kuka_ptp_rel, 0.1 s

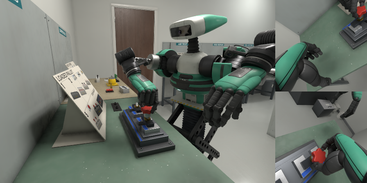R joints 107 16 -90 78 121 -64 -42, 493 103 129, 0 0 -100, -17 99 0, 19, tips 15 24 124, 15 70 125, 6 45 63, -10 43 56, -22 41 51. L joints 149 97 -118 122 92 -74 7, 439 345 171, 0 0 -100, -94 35 0, 72, tips 15 -3 125, 21 -90 125, 4 -91 126, -13 -91 122, -28 -92 108. Torso joints 208. Base. Camera 825 486 335, -58 -77 -26, -80 60 0

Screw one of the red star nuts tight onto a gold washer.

R: PTP_REL {A1 0.30, A2 0.51, A3 -0.39, A4 1.04, A5 -0.76, A6 1.19, A7 2.27}
R: GRIP(3.6)
L: PTP_REL {A1 -0.01, A2 -0.01, A3 -0.02, A4 -0.05, A5 0.01, A6 0.03, A7 -0.04}
L: GRIP(71.9)
